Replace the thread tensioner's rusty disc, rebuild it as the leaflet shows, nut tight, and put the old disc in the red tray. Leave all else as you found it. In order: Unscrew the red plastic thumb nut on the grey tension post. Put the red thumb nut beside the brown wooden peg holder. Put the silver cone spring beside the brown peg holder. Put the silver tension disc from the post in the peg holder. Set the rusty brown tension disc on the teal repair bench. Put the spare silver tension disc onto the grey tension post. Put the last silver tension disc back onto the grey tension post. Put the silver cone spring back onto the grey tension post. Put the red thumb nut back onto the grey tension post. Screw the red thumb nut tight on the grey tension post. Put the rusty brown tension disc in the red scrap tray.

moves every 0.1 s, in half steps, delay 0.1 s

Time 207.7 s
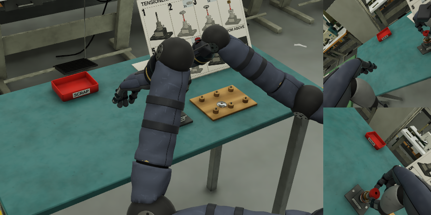C536 R515683534501600499421501561012t516528624i515564625m507545563r490542556l478542551e603675509 L493655468500600500567500425096t515512623i521394624m504394625r487393622l472396602e498666398

R500500500498470501500t500507498i502490497r500501500
R502498499501470502500t500506499i501492498
R502500499500470500500t500504499i501494499m500500501r500501501l501499501
R500500500500470500500m500499502r500500501
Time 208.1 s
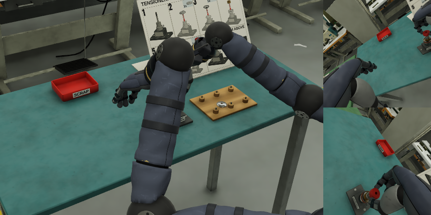C536 R515683534500600499409501541012t516528624i515564625m507545563r490543556l478542551e605675511 L493655468500600500567500425096t515512623i521394624m504394625r487393622l472396602e498666398

R501498502498470501500r500499502l501499502
R501500502498470501500m500500502
R500500500500470500500
R502500499501470502500
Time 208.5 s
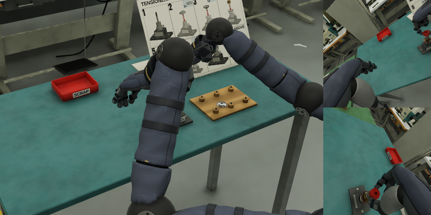C536 R515683534501600498402501519012t516527624i515564626m507544565r490542558l479541553e605674511 L493655468500600500567500425096t515512623i521394624m504394625r487393622l472396602e498666398

R502500499501470502500
R501500502500470500500
R500500500500472500500
R500500500498484501500
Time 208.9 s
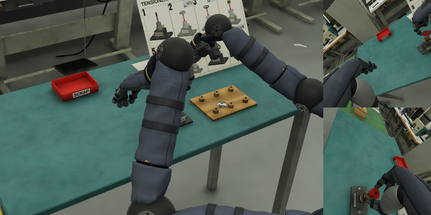C536 R515683534500600499400500496012t516527624i515564626m507545565r490542558l479541553e604671511 L493655468500600500567500425096t515512623i521394624m504394625r487393622l472396602e498666398

Rt499505499
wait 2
Rt499504499i500495499
Rt500501500i500499500
Rt500499500i500501500
